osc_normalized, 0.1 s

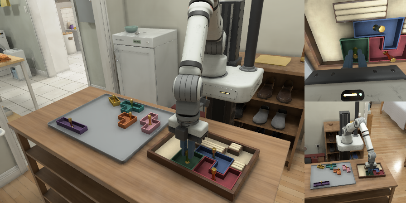R 632 158 910, -1 0 -100, 7 100 0, 12. Base. Camera 1131 409 1378, -71 -54 -45, -58 81 -6

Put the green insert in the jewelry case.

[0.000, 0.000, 0.000, 0.000, 0.000, 0.000, 0.41, 0.000, 0.000, 0.000]
